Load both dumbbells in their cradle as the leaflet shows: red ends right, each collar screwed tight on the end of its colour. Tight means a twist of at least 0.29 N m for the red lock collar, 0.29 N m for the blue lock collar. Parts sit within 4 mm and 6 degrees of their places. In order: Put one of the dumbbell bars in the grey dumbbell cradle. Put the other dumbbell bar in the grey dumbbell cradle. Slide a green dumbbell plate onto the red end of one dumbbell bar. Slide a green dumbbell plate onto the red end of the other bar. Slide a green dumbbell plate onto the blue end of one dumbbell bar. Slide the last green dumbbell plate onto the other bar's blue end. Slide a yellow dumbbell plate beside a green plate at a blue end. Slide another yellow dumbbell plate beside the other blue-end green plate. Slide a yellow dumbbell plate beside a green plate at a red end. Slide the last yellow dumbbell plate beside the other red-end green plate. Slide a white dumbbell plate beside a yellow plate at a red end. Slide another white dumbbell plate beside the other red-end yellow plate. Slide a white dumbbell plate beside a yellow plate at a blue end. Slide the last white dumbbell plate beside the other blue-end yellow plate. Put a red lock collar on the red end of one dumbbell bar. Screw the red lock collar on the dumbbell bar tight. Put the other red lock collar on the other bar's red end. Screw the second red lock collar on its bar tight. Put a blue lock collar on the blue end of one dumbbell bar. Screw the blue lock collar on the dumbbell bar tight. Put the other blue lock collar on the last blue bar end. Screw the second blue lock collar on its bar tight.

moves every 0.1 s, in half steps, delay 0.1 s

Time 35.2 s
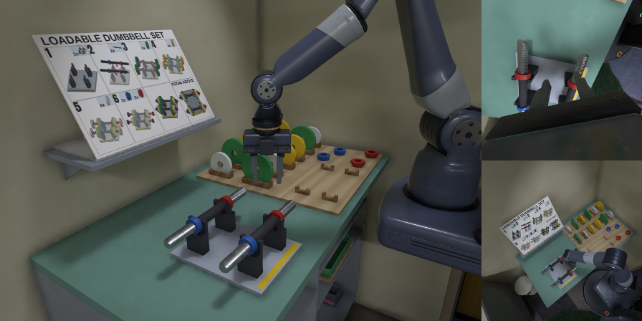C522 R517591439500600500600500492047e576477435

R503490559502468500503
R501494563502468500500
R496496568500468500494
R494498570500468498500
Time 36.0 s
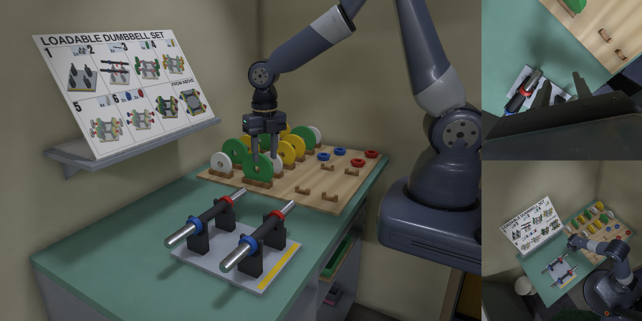C522 R517587468500600500592500539044e577478446

R490502577500468500500
R488502577502468500503
R488504577502468498497
R488504577502468498500
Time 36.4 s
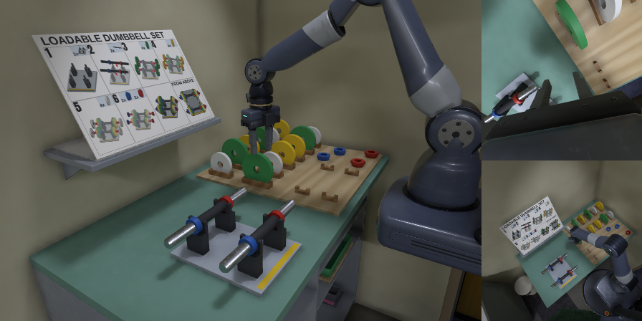C522 R515587487500600500578500562047e574481454

R488504577500470500493
R488506569500474500500
R489514557500476500500
R491522545502482500500
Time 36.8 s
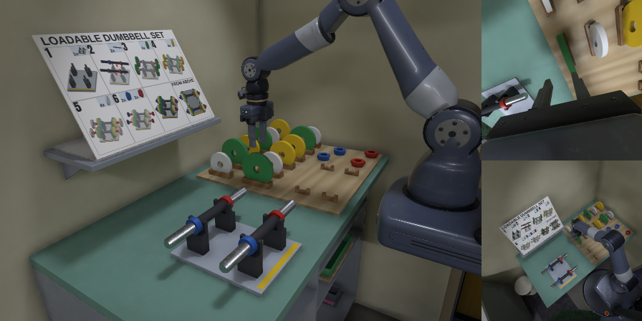C522 R514588503500600499563500577040e571486462

R495526534502488500500
R495526519500492500500
R497528508
R496522501
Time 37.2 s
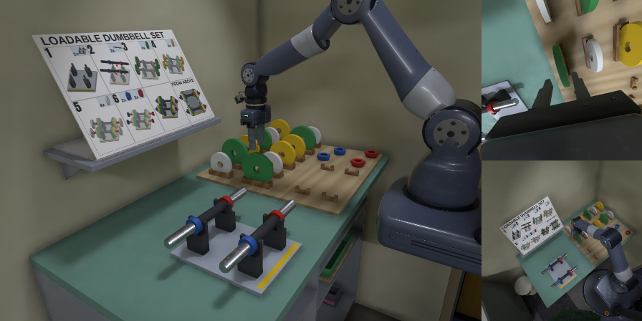C522 R513593509500600499556500583040e568490467

R496516499
hold
hold
hold
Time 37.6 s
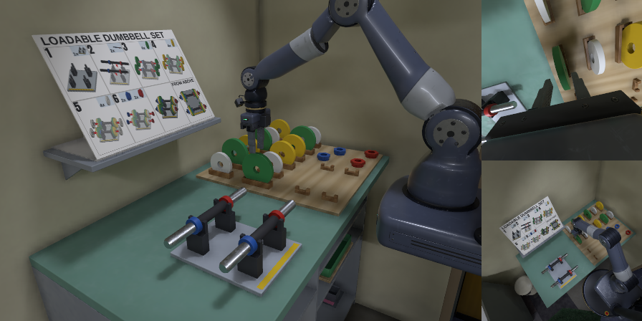C522 R513595509500600500556500583040e567491468

R498506500
R498510502502500500503
R498514502
R498518500500500498492
R498522500
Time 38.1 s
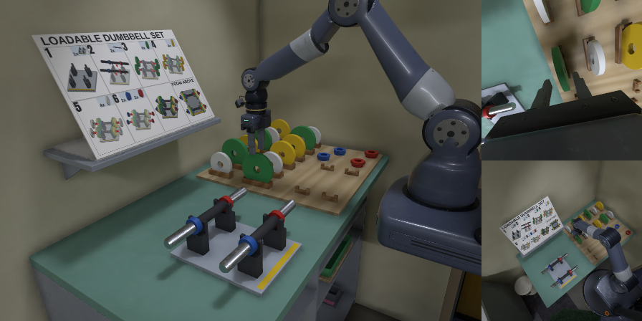C522 R513596510500600500556500583043e567492468

R498526502500500500490
R498530502
R496530501
R496526501
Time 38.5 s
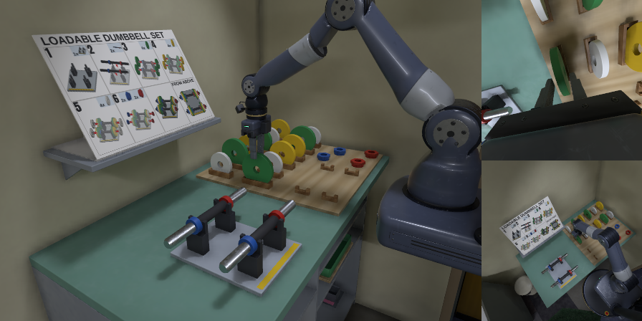C522 R513601510500600500556500583033e565494470

R496522499
R498518500
R498512500500500498503
hold
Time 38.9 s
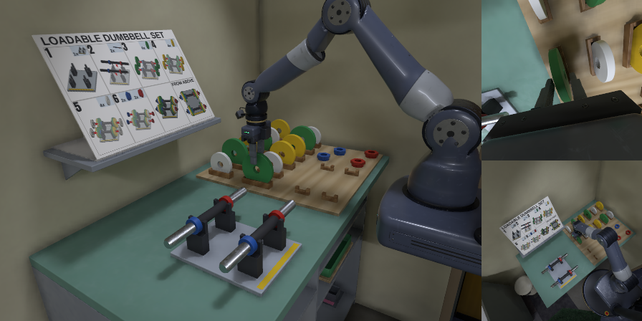C522 R513605510500600500556500583033e564496471

R496504499500500500494
R496504501500500500464
hold
hold
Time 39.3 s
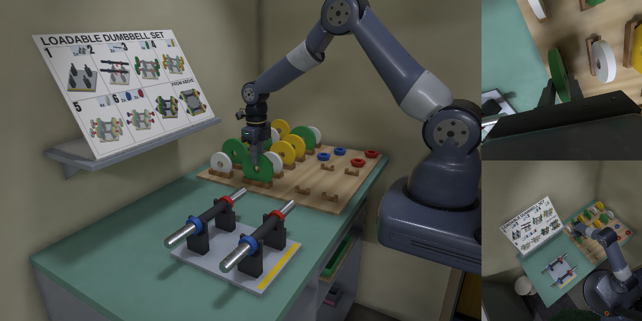C522 R513606510500600500556499583021e564496471

hold
hold
hold
R498500502
R498496502
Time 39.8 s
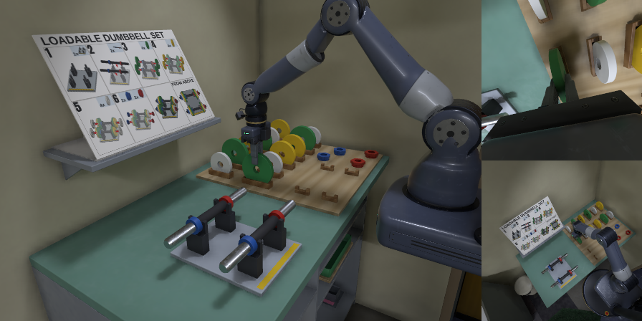C522 R513606510500600500556500583015e564496471

R498488500
R498478500
R496470499
R496468499
